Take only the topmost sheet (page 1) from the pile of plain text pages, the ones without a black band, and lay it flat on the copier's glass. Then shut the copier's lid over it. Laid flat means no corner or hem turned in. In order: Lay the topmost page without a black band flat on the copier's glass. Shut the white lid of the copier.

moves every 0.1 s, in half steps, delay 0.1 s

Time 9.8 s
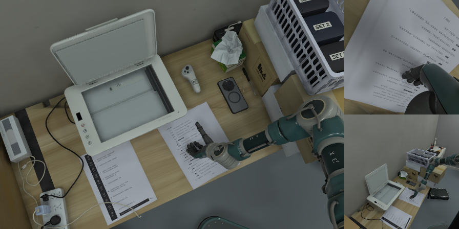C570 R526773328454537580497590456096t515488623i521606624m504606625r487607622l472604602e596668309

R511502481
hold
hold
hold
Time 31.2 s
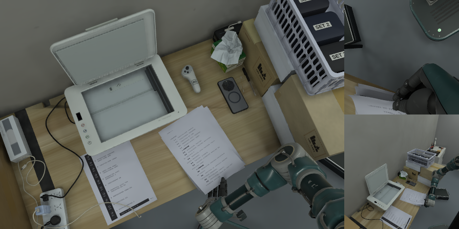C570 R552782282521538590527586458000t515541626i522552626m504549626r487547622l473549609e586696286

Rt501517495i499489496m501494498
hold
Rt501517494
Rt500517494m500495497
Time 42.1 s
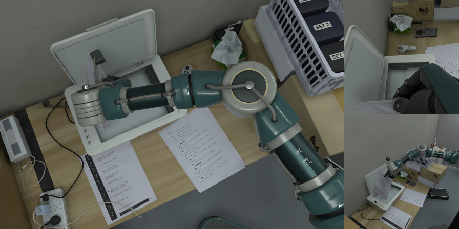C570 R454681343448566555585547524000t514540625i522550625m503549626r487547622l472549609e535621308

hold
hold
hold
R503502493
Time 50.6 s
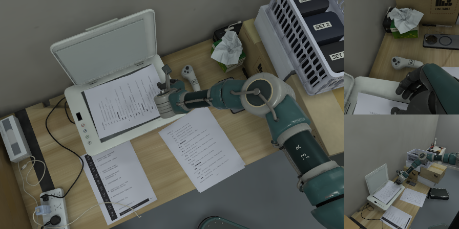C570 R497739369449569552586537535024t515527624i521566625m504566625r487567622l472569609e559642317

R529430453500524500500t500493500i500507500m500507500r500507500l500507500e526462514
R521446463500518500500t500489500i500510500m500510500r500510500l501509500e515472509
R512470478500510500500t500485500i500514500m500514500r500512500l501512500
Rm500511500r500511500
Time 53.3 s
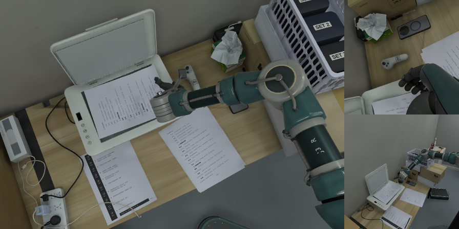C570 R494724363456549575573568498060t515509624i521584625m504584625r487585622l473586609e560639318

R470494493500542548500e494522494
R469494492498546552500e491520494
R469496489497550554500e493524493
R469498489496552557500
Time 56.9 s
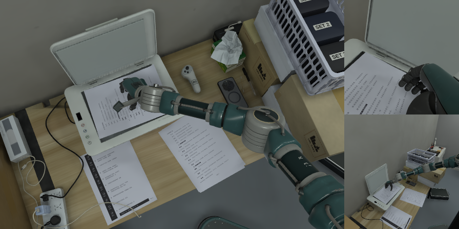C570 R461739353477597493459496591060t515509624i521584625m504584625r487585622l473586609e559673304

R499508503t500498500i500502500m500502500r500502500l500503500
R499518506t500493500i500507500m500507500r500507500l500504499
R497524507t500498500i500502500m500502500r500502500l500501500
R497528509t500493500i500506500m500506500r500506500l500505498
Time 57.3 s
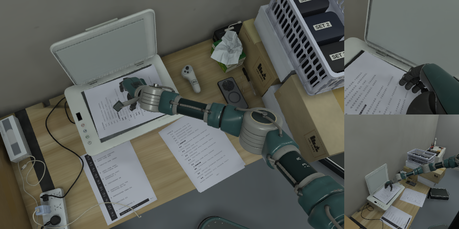C570 R460743354477597493459497591070t515504624i521590625m504590625r487590622l473591609e556674303

R497526509t500498500i500502500m500502500r500502500l500503499
R498526508t500493500i500507500m500507500r500507500l500506497
R499526506t500498500i500502500m500502500r500502500l499503499
R499526503t500493500i500507500m500507500r500507500l499507497
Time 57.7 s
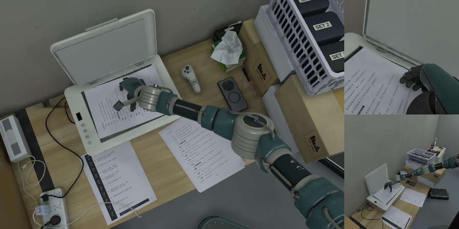C570 R459749357477597493459497591081t515499624i521595626m504595625r487595622l473594607e550674300

R502520499t500490499i500510499m500511500r500508500l500507497
R502514496501498502500t501490499i500510499m500511500l500508496
R502506496r500507499l500506497
R503504498500494500500
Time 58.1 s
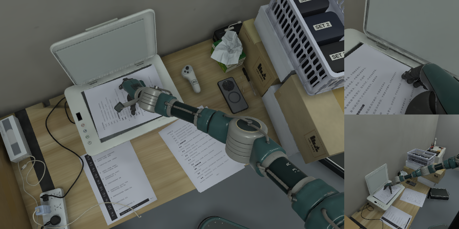C570 R459752357476597493458496590096t515489623i521605625m504605625r487604622l472603603e548675298

R503502498499492498500t500499500m500502500r500504500
R501502497499490498500
Rm500502500
R498502494500496500500m499502500r500499500
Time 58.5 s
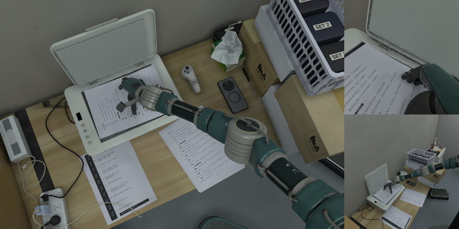C570 R459752358477597493453496588096t515487623i521604625m504606625r487608622l472604603e546674297

R499502491m499502500
R499502491497498499500
R502502492m500501500
hold
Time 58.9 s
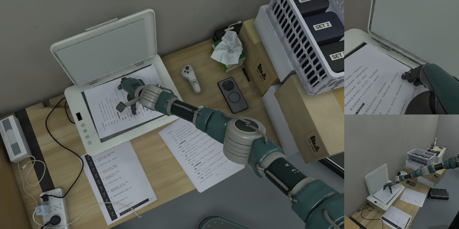C570 R458752357477597492452496588096t515487623i521604625m503608625r487607622l472604603e546674297

hold
R503502493500496500500
R500500493500492500500m501499500
R500500493499490498500
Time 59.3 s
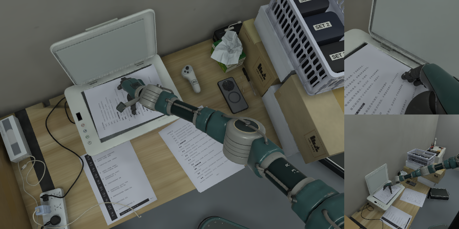C570 R458752357477597492450496587096t516487623i521604625m504608625r487607622l472604603e546674297

R500500493500490500500
Rm501498501
Rt499501500
Rt499502501m500499501
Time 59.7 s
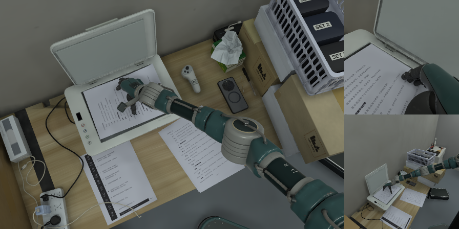C570 R458752357477597491447496584096t515487623i521604625m505607625r487607622l472604603e545673297

hold
hold
R505492492
R505482492499500498500t499505502i500498501m500496500r500497500l500498501
R507462486t500505502m500498500r500493500l500496502
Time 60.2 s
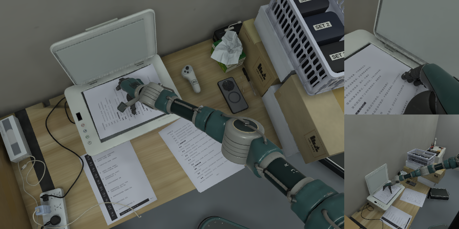C570 R458752357477597491447496584096t515489623i521604625m504606626r487607622l472604603e547674298

R513446475t500511503i500495502m500497500
R523430459t500502500i500499500r500499500l499498501
R529424446t500505500i500494500m500493500r500496500l499496502e580486539
R525432446t500507499i500494499m500489500r500490500l500495502
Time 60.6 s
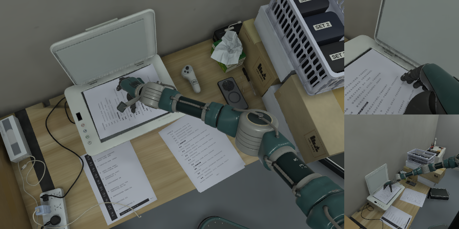C570 R460741352478597491447496585089t515497625i521598627m504603626r487601622l473596606e562673305

R518450458t500509500i500494499m500489500r500488500l500495502
R508474476t500509499i500492499m500489500r500488500l500496501
Rt501500500i500500499m499500500r500497500l500498501
Rt501510500i500494500m500497500r500497500l500497501
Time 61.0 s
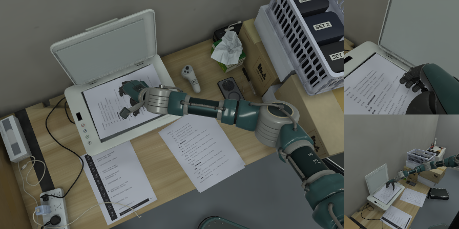C570 R463732345477597491447496585067t515507625i521589626m504589626r487587622l472590609e567671308

R502498496t500502500i500497500m500496500r500498500l500497500
Ri500495500m500495499l500497500
Rt500501500m500499500
R500490500t500512499i500493500m500498500
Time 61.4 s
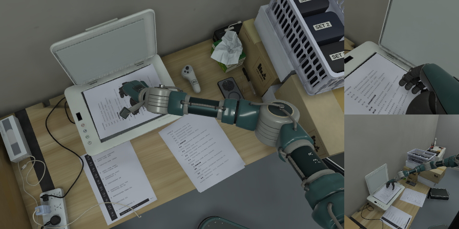C570 R463732345478597490447496585061t515509625i521585625m504586625r487585622l473587609e567671308

R499476503504502500500t500502500i500498500m500499500
R498452511512504500500t500497500i500501500m500498500
R495424518519506500500i500503500
R495400525523508499500
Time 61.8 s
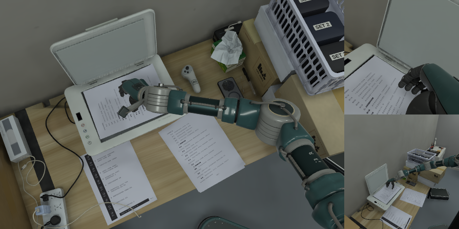C570 R463727347478597495448492585057t515512625i521583625m504585625r487585622l472587609e568669309

R494390528526510500500
R492388529528512499500
R491388530528512499500e480466513
R491388530528510499500
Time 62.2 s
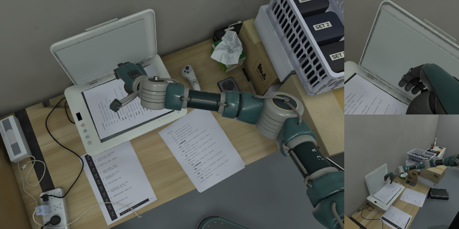C570 R461705354479597514454477586059t515510625i521584625m504584625r487585622l472587609e565663312

R492388529526510500500
R490396533523510499500
R484406541521508499500
R474426560516506499500
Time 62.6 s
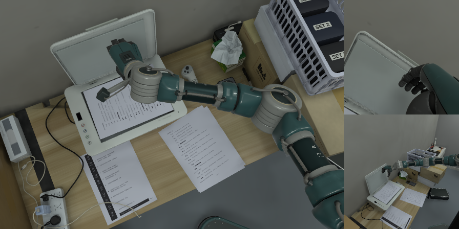C570 R459683362481593532460463584059t515510625i521584625m504584625r487585622l472587609e560657313

R466446579510504501500
R459470588
R456486590503500501500
R462510577
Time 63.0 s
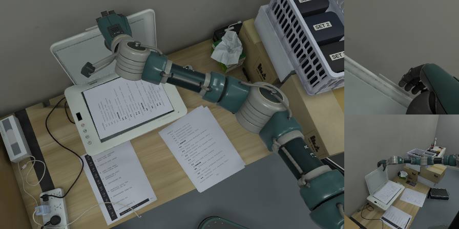C570 R452674379482591537462459583059t515510625i521584625m504584625r487585622l472587609e546651310

R474536555
R489558526t500501500i500499500m500499500r500497500l500497500
R501566502t500507500i500496500m500498500
R514560477504500502500t500505500i500495500m500495500r500496500l500495500
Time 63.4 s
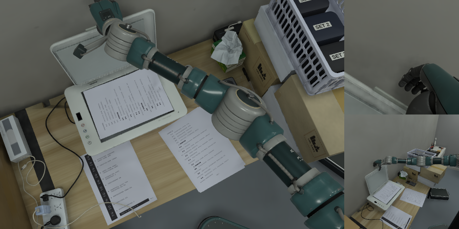C570 R447682389482591538461458582059t515510625i521584625m504584625r487583622l472585609e537649305

R528544451508500505500i500495500m500495500r500495500l500495500e560550519
R539530427510500505500t500503500i500495500m500495500r500495500l500495500e586552526
R546524406513500506500t500504500i500495500m500495500r500495500l500499500e592550521
R550524394517500508500m500496500l500501500e590548514
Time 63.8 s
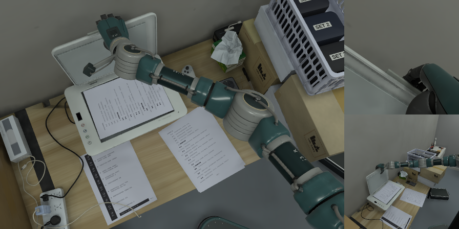C570 R452690379480588543462453580047t515516625i521577625m504578625r487578622l472580609e553660309

R551530391518500510500t500505499i500497500r500498500l500499500e581542507
R551544395518500510500t500511498i500494499m500496499e568540499
R547558403518502510500t499500500i500499500m500499500l500496500e553542490
R542570411520502509500i500501500
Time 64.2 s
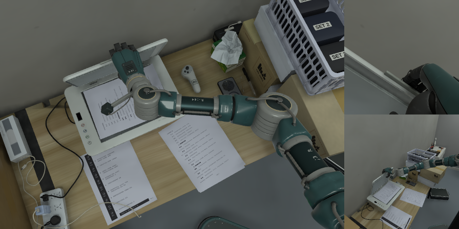C570 R461697359474580554466440573033t515524624i521572625m504573625r487575622l473579609e568668309

R538582418519500507500t500495501
R536592427517500508500
R533598436517500508500
R526602445517502508500e498550461
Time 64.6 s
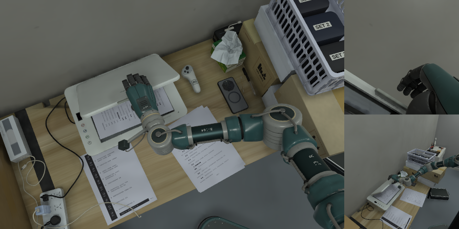C570 R469713344470571563470430564040t515519625i521574625m504574625r487575622l473577609e573678303

R520602454516502506500e487546458
R515596464516500506500
R513586475512500504500
R510570482510500505500
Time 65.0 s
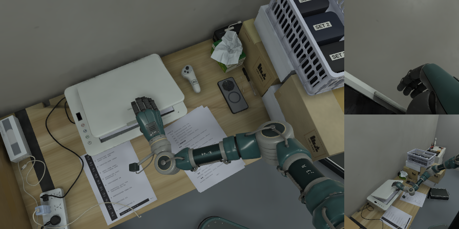C570 R472733336467562571473422556041t515518625i521574625m504574625r487575622l473577609e570687295

R509558485508500505500
R510548482t500502499
R513532475503500501500
R515516469
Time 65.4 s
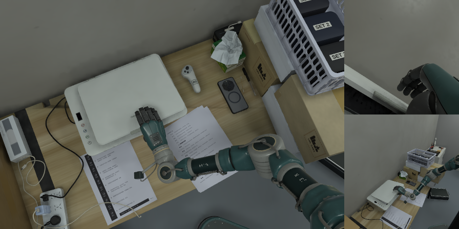C570 R474744333465558573475419553040t515519624i521574625m504574625r487575622l473577609e567692289

R517506463
R519496459t500497500i500505500m500505500r500504500l500505500
R523480452493502497500t500496500
R526462445488502493500t500496500r500504500e536488522
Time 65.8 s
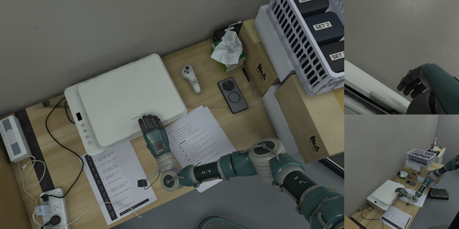C570 R477745326465558574475418552044t515517624i521576625m504576625r487577622l473579609e571693288

R531444437482500490500t500492500i500507500m500507500r500507500l500505500e542480532
R531440437482498490500t500496500i500503500m500503500r500504500l500503500
R525450450484500494500t500492500i500508500m500508500r500508500l500508500
R514468467490500495500t500493500i500507500m500507500r500507500l500505500
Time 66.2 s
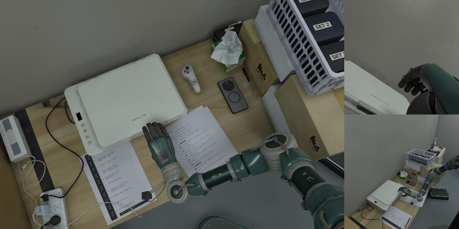C570 R483735314469568566471427561056t515511624i521582625m504582625r487583622l473585609e579690293

hold
R501496494l500502499
hold
hold
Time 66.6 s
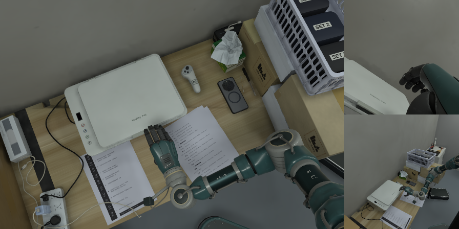C570 R484733311470571564470429564070t515504624i521589625m504589625r487590622l473588609e579690294

hold
Rl499503499
hold
hold
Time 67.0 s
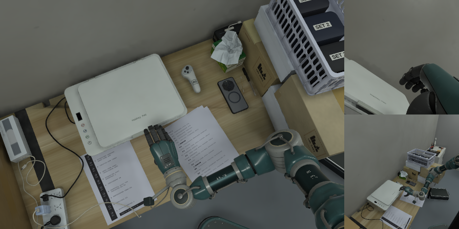C570 R484733311470571564470429564070t515504624i521589625m504589625r487590622l473589609e579690294

hold
hold
hold
hold
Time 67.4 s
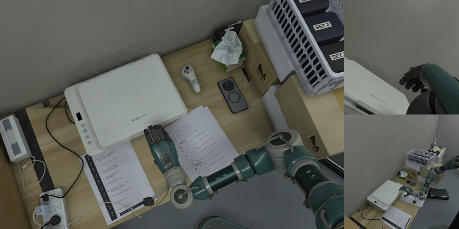C570 R484733311470571564470429564070t515504624i521589625m504589625r487590622l473589609e579690294

done
